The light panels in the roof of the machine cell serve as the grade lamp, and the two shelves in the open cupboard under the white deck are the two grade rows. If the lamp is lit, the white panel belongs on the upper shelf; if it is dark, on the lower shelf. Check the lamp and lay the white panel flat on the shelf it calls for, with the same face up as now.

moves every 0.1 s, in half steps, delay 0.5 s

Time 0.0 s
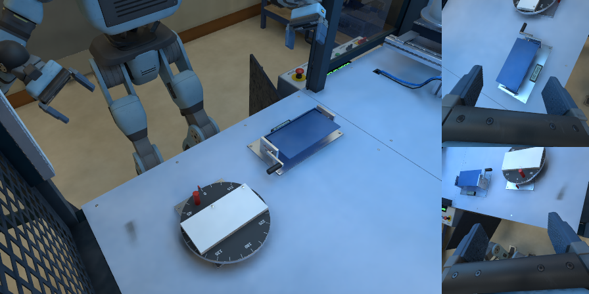C546 R404623407573565479449531420094e297650454 L557628477483563424425541552094e556639603

hold
E500491
E499467
E498434
E497401
E496378
E496368
E496372
E497391
E498423
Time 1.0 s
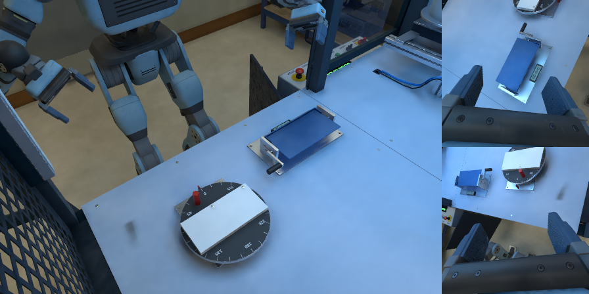C546 R404623407573565479449531420094e297650454 L557628477483563424425541552094e556639603

hold
hold
hold
hold
hold
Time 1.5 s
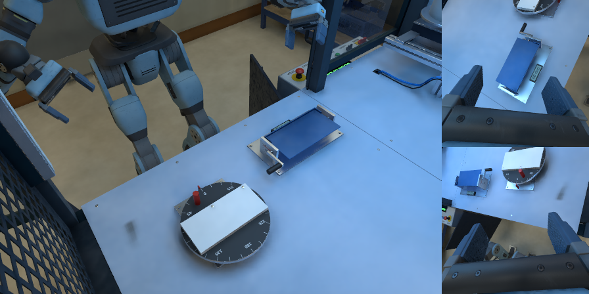C546 R404623407573565479449531420094e297650454 L557628477483563424425541552094e556639603

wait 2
E500507
E499529
E498561
E497593
E496614
E496620
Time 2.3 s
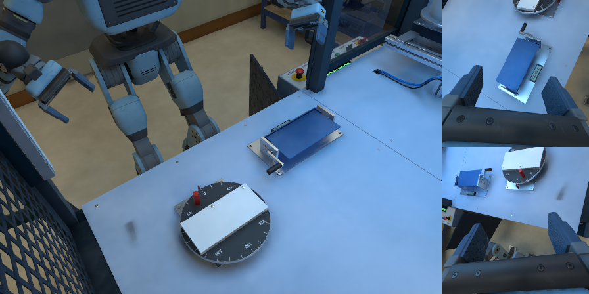C546 R404623407573565479449531420094e297650454 L557628477483563424425541552094e556639603

E496608
E497580
hold
hold
hold
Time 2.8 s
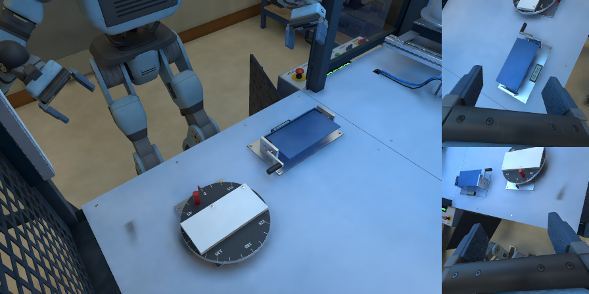C546 R404623407573565479449531420094e297650454 L557628477483563424425541552094e556639603

hold
hold
hold
hold
R508500497501502503460 L490498493503498506460
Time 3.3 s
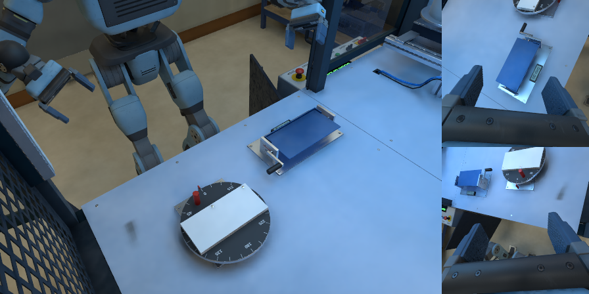C546 R404623407573565479449531420094e297650454 L557628477483563424425541552094e556639603

R517498493503504504460 L481498485508496515460
R525498486503504506460 L474498477511492522460
R532498483505504507460 L466496471514490525460
R533498484507506508460 L462494469515490528460
R533498484506506510461 L460494468515490528460
R536496483506506510500 L458494467517490527469
R537496481506506510500 L459494465517490527500
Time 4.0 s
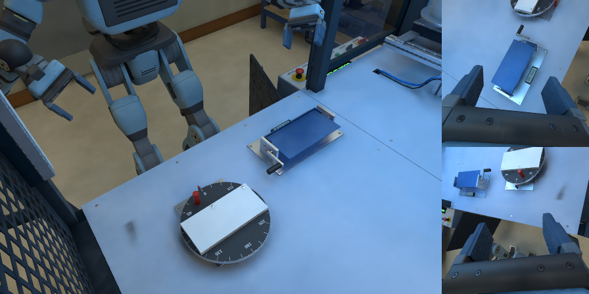C546 R407623405570568478447531421057e300649450 L553628474479565427420531551071e556640598

R538498479504506509500 L459494463517488527500
R538498479504506509500 L457494462518488525500
R540498476504506509500 L456492459518488525500
R542498475504506509500 L455494456518488525500e480504435
R544500471504508509500 L453496451519486524500e477502432
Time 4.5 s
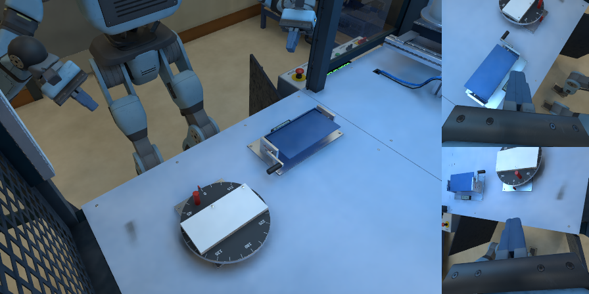C546 R416622401564574479440530426000e310647441 L543626466469568434411504546000e555641587

R546500468503506511500 L453496446520484522500e478496430
R551500463503506511500 L451494438521482520500e475494426
R553502460502506510500 L450494431520480517500
R553504451500506509500 L452498423518476514500
R554506445497506510500 L456500416515474510500
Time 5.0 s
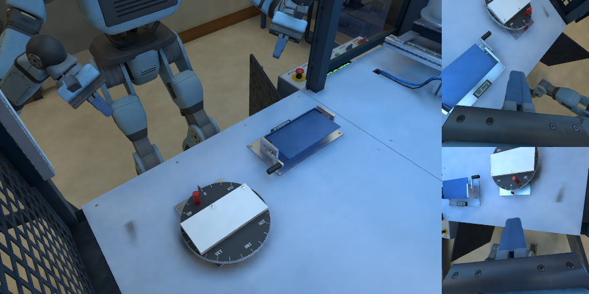C546 R428622394555581479433528431000e324644432 L531625455459571442409474533000e552641570

R551510441495506509500e560482484 L464502409513472505500
R547516436495506506500e556484488 L473506405509470500500
R542522436493504505500e545486492 L483512403505468496500
R539528437491504504500 L489518404502468492500
R536534440489504503500 L495528405498468490500
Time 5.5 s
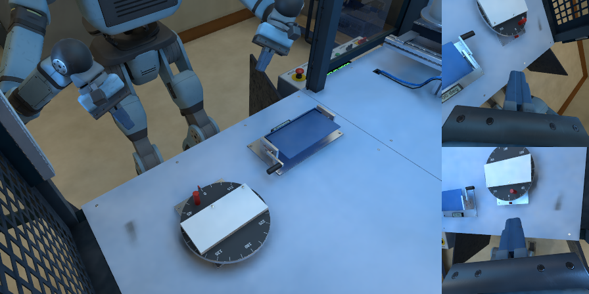C546 R442622383546586478427522435000e342639424 L518624436457574448411455508000e544639549

R534542443489504503500 L501536411495468488500
R531548453492502503500 L508546423494476490500
R527550462493502501500 L514552438495486493500
R519544472 L516550456497492496500
R513534480 L514540473
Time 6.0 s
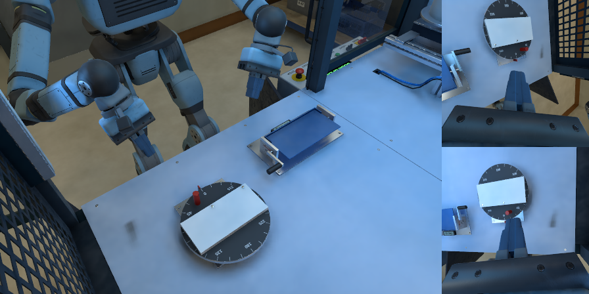C546 R454628366539587471423514438000e356634421 L512627409474578443412456479000e534631529

R506518489 L511524488
hold
R499500502
hold
hold
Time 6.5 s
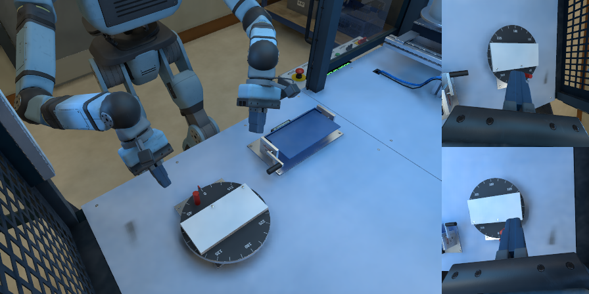C546 R462641354537586465422509439000e365633421 L514641391489578438414461467000e523628517

R500508500e504510502 L500506500e496512500
R500518500e504522502 L500518500e496524500
R500530500e502532501 L500532500e498532499
R501540498e500538500 L501542498e500538500
R500550500e499544502 L500550500e499544502
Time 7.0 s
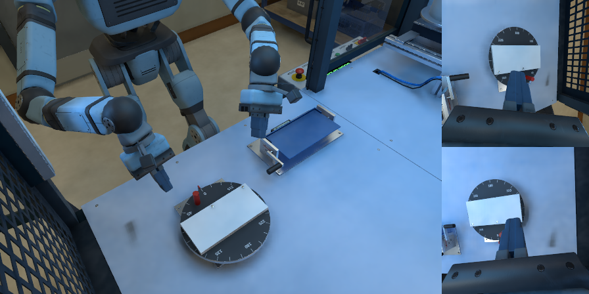C546 R462642354537586465422509439000e365633421 L515642391489577438414461467000e523628517

R500548500e499544502 L500548500e499544502
R500544500e500542500 L500544500e499542502
R500542500e500542500 L500542500e500542500
R500542500e500542500 L500542500e500542500
R500540500e500540500 L500540500e500542500
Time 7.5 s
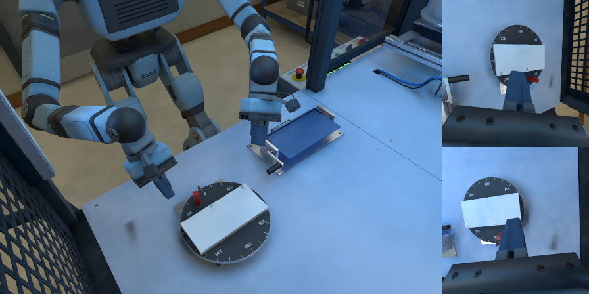C546 R462651354537586465422509439000e365643422 L515651391489577438414461467000e522637517

R500540500e500540500 L500540500e500540500
R500540500e500540500 L500540500e502540501
R500540500e500540500 L502540501e502540501
R500540500e500540500 L500540500e500540500
R500540500e500540500 L500540500e500540500
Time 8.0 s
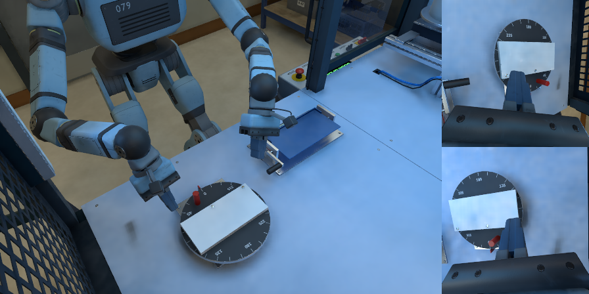C546 R462662354537586465422509439000e365652422 L515662391489577438414461467000e522646517

R500540500e500540500 L500540500e500540500
R500538500e500540500 L500538500e500540500
R500534500e501538498 L500534500e500538500
R500524500e502532496 L500524500e501534498
R500512500e501518498 L500512500
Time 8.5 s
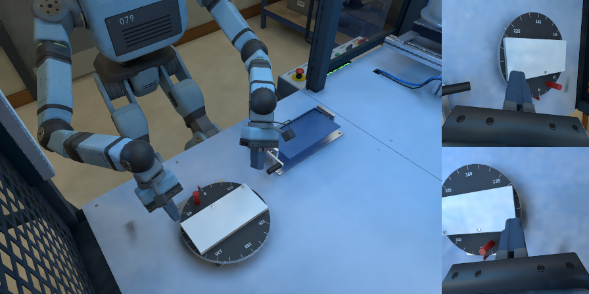C546 R462673354537586465422509439000e365663422 L515673391489577438414461467000e522658517

hold
hold
hold
hold
R500512496 L500512496
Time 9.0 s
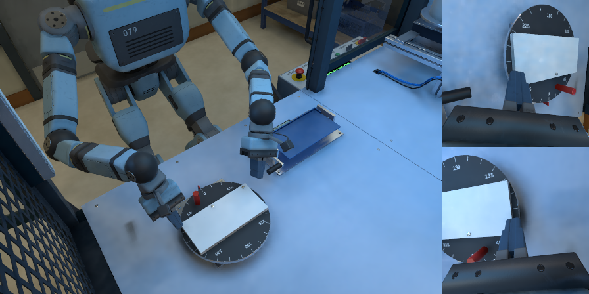C546 R462682354537586465422509439000e365674422 L515682391489577438414461467000e522669517

R498520490 L497522492
R499528488 L497530489
R501534489500498500500 L498534490
R502534496 L496532491
R505528503 L492526494
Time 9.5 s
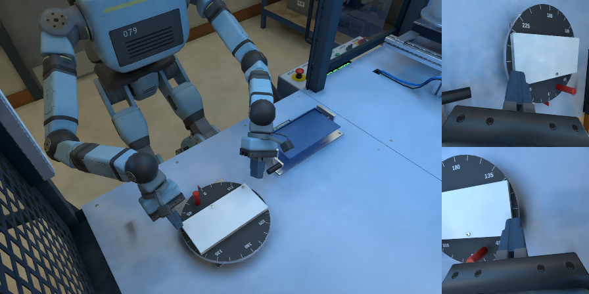C546 R462683353537586465422509439000e365674422 L515683390489577438414461467000e522669517

R511516508 L489516492
R515506510 L485506490
R513500509 L487500491
R514500512 L483500489
hold
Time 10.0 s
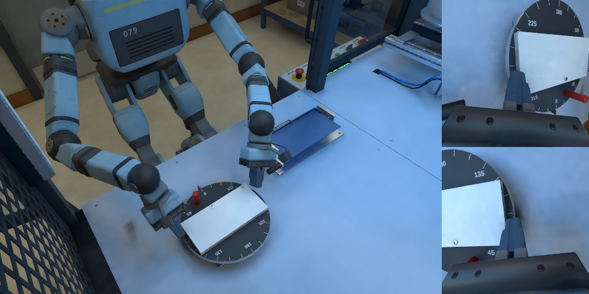C546 R462691352537586466422509438000e365676423 L514691388489577438414461467000e519670516

R515500510 L482498491
R515494510 L484492492497500501500
R515484510 L484482492
R514466512 L481466493
R513452514 L481450493
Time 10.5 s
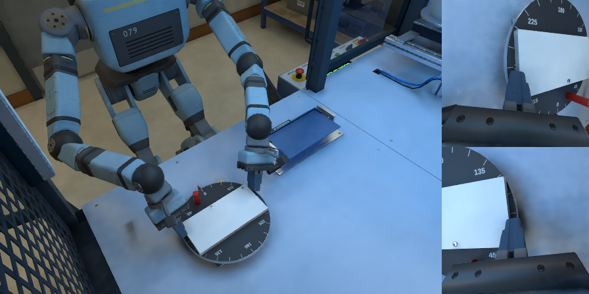C546 R463691353536586464421507439000e366676423 L513691387490578438414462466000e517669515

R512438515 L479436496
R509430518e511484492 L478428500
R507436522 L474436502
R506452523 L476450503
R509472518 L478472500
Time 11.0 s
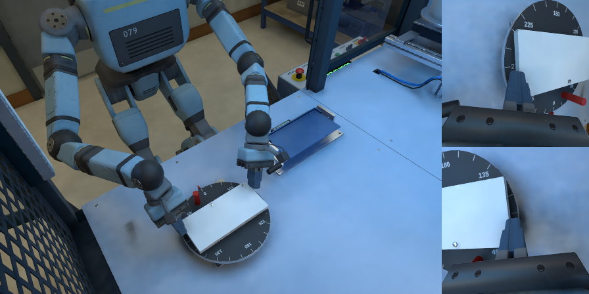C546 R463685353535586464421507439000e367674422 L513686387491578438414463465000e519667514

hold
hold
hold
hold
R500498525 L468496506
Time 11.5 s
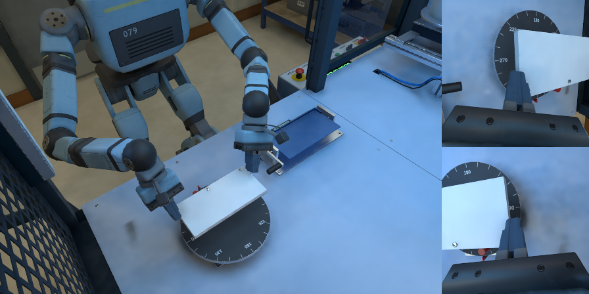C546 R462672355535586464421507439000e366670420 L511672389491578438414463465000e521663514

R487500538 L454498519
R475500548 L444498530e496536516
R469500556 L437498535
R461500563 L430500544
R455500569 L422500550499502506500
R450502575506496497500 L416502558
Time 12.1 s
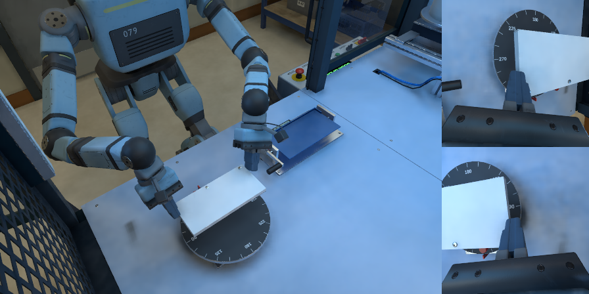C546 R460672357535586464421507439000e363672420 L509672391491578438414463465000e523665516

R442502580508496497500e436526523 L409502563502502505500
R439502583509498500500e438524524 L408500565503502508500
R438502585511498501500e436518523 L407502566504500509500
R440504584511496501500e436514523 L407504566506500510500
R439504583512496502500e435510525 L407502566506502510500
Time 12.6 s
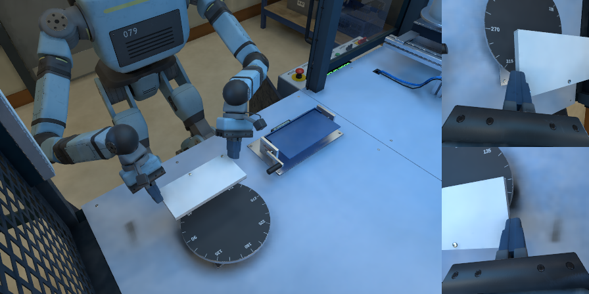C546 R448672369535586464421507439000e349677422 L497672403491578438414463465000e524673521

R438504585512498502500e435508525 L405502566506502510500e467536508
R438504585512498502500e431498525 L407502566506502510500
R438504585512496502500e417472517 L407502566505500512500
R438504585512498502500e413464520 L408504565505500512500
R438510585512498502500 L408508565506502510500e487508500
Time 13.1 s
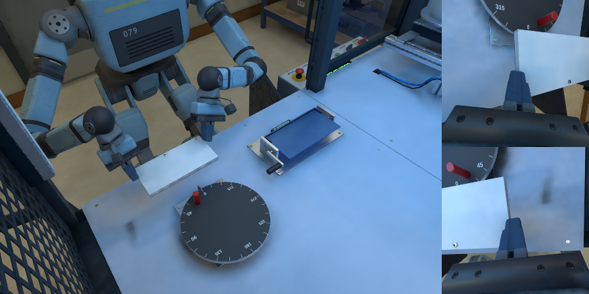C546 R428673388533589469421507439000e330681428 L477673423489581442416462462000e523682528

R440516584512498502500 L409516566506502510500e498500499
R442530580511498501500 L412528560504500509500e502500501
R446544578510498498500 L416542558503500508500e491514509
R454562571510498498500 L425560549500500509500e479534523
R464576560510500498500 L437576539500500509500e474548534
